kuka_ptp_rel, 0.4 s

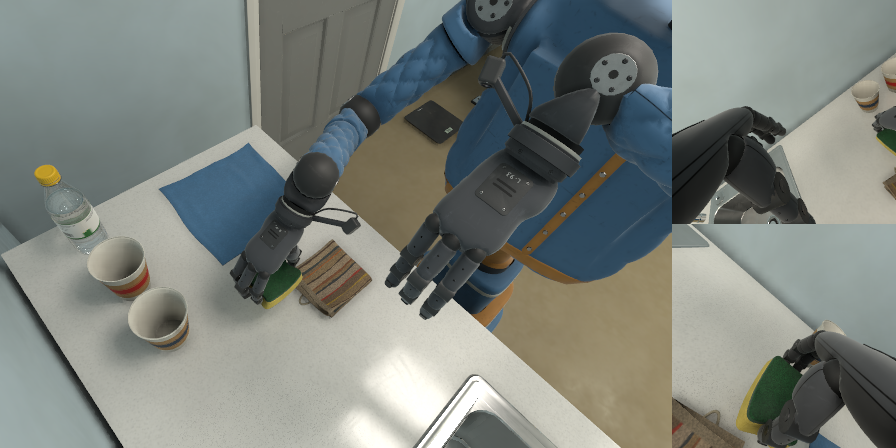R joints 30 25 -24 99 20 -80 24, 557 -236 89, 0 0 -100, 100 4 0, 74, tips 17 0 123, 28 90 124, 6 91 124, -16 86 121. L joints 107 10 -82 93 -111 95 -99, 498 -28 388, 0 0 -100, -100 0 0, 96, tips 17 13 122, 29 -106 123, 6 -107 125, -18 -107 121. Torso joints 499. Camera 773 19 758, -48 -33 -82, -71 70 13

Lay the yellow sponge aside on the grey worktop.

R: PTP_REL {A1 10.82, A2 -10.30, A3 -4.77, A4 -20.03, A5 -3.85, A6 6.67, A7 -1.65}
R: GRIP(60.1)
L: PTP_REL {A1 0.02, A2 0.00, A3 0.01, A4 0.07, A5 0.01, A6 0.03, A7 0.05}
